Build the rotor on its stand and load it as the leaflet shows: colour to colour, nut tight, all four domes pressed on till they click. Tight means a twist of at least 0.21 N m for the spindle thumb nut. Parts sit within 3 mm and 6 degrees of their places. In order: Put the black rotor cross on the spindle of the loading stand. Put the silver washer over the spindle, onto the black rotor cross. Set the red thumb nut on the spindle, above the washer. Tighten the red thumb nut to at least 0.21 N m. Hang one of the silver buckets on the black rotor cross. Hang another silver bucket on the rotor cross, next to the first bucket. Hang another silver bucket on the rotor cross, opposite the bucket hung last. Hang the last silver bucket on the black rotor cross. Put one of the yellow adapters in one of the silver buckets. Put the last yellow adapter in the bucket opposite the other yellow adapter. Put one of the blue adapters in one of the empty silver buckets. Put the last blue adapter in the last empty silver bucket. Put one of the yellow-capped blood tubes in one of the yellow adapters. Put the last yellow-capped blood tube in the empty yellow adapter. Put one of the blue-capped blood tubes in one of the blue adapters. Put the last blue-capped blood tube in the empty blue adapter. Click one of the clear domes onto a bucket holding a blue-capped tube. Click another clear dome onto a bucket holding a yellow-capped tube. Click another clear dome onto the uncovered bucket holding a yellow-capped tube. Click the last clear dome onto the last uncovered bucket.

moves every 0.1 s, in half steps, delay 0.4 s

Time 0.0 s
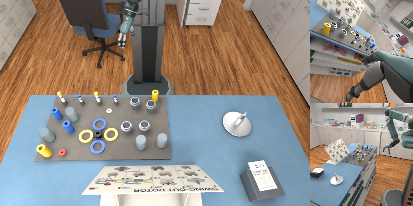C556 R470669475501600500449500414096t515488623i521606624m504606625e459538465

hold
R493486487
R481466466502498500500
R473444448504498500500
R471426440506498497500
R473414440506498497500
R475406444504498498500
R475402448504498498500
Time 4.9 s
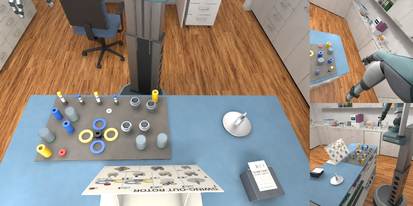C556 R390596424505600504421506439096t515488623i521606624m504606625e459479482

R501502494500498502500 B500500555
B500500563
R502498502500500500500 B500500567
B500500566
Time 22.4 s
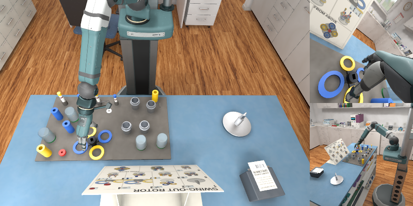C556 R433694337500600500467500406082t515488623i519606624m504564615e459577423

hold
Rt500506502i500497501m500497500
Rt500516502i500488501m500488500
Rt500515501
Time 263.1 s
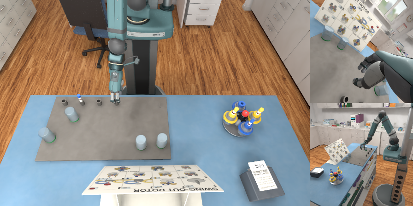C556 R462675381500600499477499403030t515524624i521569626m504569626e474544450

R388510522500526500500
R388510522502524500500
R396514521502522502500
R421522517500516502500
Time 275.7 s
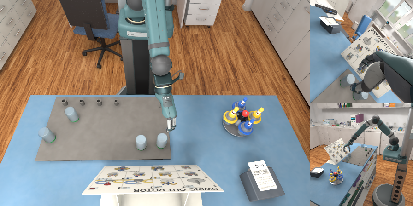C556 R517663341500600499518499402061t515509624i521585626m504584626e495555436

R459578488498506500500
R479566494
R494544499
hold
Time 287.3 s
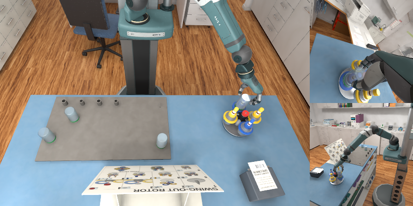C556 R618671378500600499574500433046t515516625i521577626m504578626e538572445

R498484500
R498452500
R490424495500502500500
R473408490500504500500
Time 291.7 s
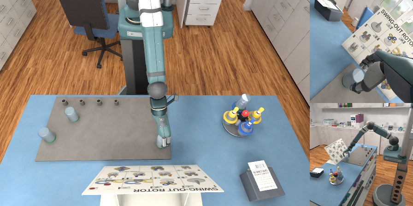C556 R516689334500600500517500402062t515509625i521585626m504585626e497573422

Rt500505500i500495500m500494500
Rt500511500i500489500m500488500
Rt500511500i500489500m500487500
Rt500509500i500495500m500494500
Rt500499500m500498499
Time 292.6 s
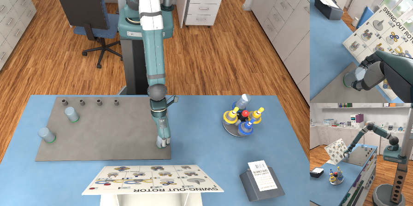C556 R517692334500600500518500402045t515516625i521576626m504575626e497574421

R498498500t501524494i499485496m501489497
R498494500
R500482500i499485497
R500468500
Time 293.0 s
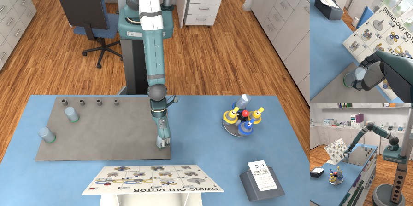C556 R517692334500600500518500402042t515517625i521574625m504575626e497574421

R500460500
R500462500
R500476502t501517497i500490498m500492498
hold
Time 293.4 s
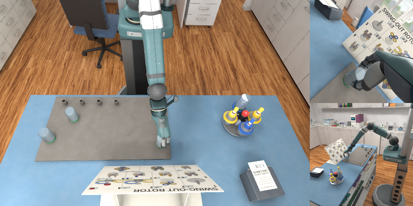C556 R516690334500600500517500402042t515517624i521573625m504574626e497573422

hold
hold
R504470502
R512440503500498500500
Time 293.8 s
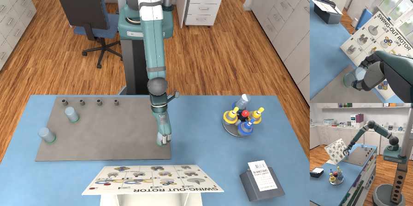C556 R516683335500600500517500402042t515517624i521573625m504574626e496569425

R533424511500494500500t502519497i499489498
R556426519500490500500t502517497i499490498
R577438525500486500500
R589454530502484500500
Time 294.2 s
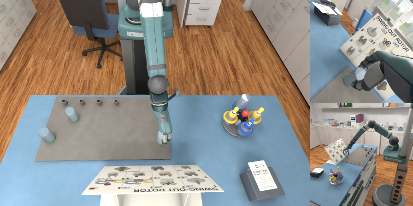C556 R517678335500600500518500402042t515517624i521573625m504574626e496567426

R595466534502482500500t501518497
R599474533500482500500t501519497i500489498
R601480533500482500500
R603482533500482500500
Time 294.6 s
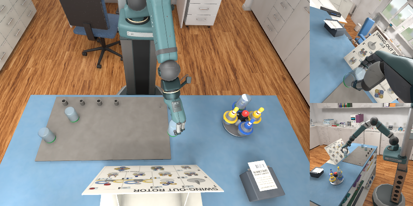C556 R530664339500600500526500403042t516517624i521573625m504574626e500559433

R604482535502482500500
R602482535502482500500t500519496
R602480535500482500500t500518497i499490498
R602482535500484498500
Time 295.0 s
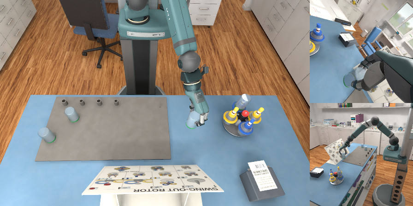C556 R551659346500600500539500408042t516517625i521573625m504574626e507557438

R602482535500484498500
R602482535500484500500
R602484535500484500500
R597490533500484500500
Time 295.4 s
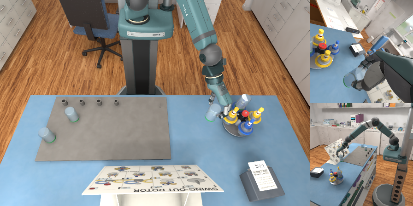C556 R573654353500600501551501414042t515517624i521573625m504574626e515558441

R573506526500488500500
R546526518500494498500
R521544510500498498500
R506554503
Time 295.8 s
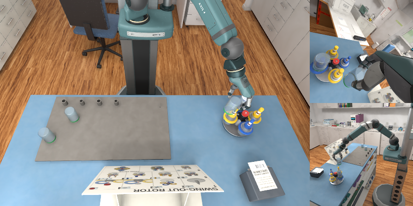C556 R594651359500600501561501421042t515517624i521573625m504574626e523561443

R502556500
R500548500
R498528502
hold
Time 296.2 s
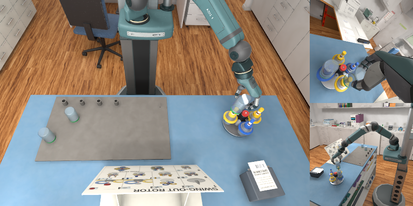C556 R603658362500600501565501424042t515517624i521573625m504574626e529566442

hold
hold
R500506500
R500510500
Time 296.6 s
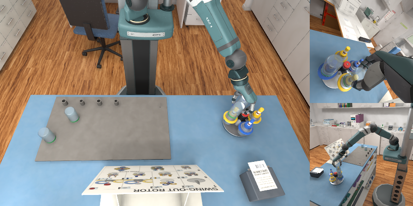C556 R603666362500600501565501424042t515517624i521573625m504574626e531570440

R498512500
R498512500
hold
hold
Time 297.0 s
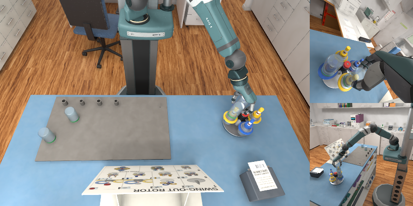C556 R603667363500600501565501424042t515517624i521573625m504574626e531571440

hold
R500510500
R500520500
R500518500
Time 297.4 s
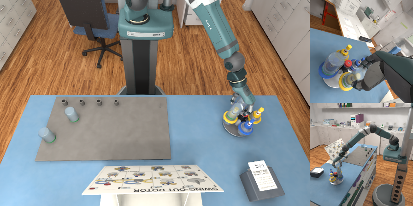C556 R603669363500600501565501424042t515517624i521573625m504574626e532572439

R500510500
R498498500
R500490500t501520496i499489498
R500488500t501518496i499490498
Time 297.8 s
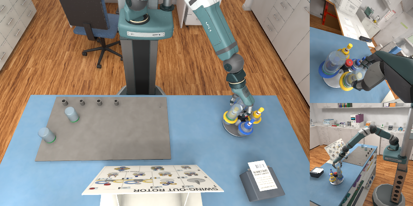C556 R603671362500600501565501424042t515517624i521573625m504574626e532573439

Rt501518497
Ri500490498
Rt501520496i500488498
Rt502523495i500486497m501491498
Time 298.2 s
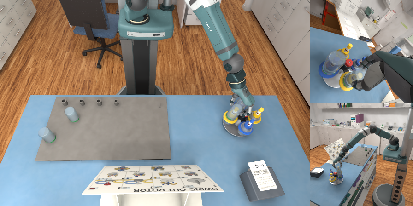C556 R603671362500600501565501424042t515517624i521573625m504574626e532573439

R500502500t502521496i499488498
R500506498t501518497i499490498m501493498
R500506498
hold
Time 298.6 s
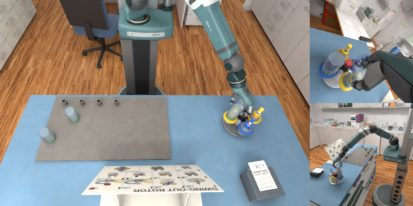C556 R603670363500600501565501424042t515517624i521573625m504574626e532572439

Rt501519497m500492498
Rt501518497
Rt501513498i500492499m500494499
Rt500505500i500497500m500498500
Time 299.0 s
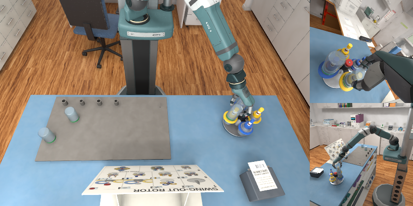C556 R603671362500600501565501424042t515517624i521573625m504574626e532573439

Rt500499500i500501500m500501500
Rt500497500i500503500m500503500
Rt500496500i500505500m500505500
Rt500491499i500511499m500510499
Rt500493499m500508499
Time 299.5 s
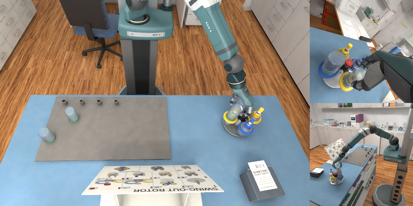C556 R603671362500600501565501424043t515516625i521574626m504575626e532573439

Rt500497500i500505500
R498494500t500501500m500501500
R490472501
R474450502500502500500
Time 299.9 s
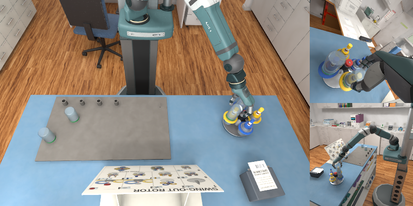C556 R603671362500600501565501424055t515511624i521580626m504581626e532573439

R444446501500508500500
R414456502500512500500
R400470501500512500500
R394482502500514500500
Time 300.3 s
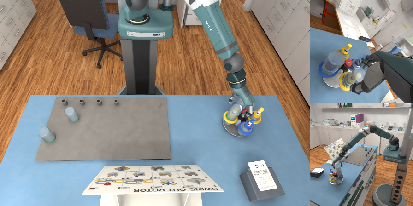C556 R602669362500600501565501424062t515508624i521585626m504585625e531571439

R392492502500516500500
R390498502500516500500
R390498502500516502500
R390498502500516502500
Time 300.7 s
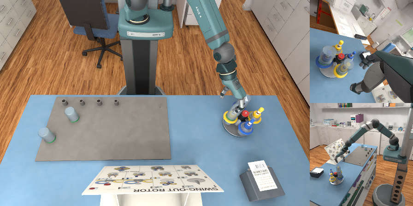C556 R586659363501600500559500419062t515508624i521585626m504585625e522559444

R390498500500518500500
R390498500500518500500
R390498500500518502500
R390498500500520502500
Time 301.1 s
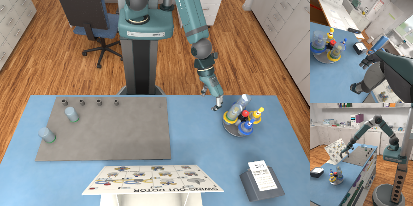C556 R563658364501600500549499413062t515508624i521585626m504585625e511551447

R388500502500522500500
R388500500500522500500
R388498500500522502500
R388498500500522502500
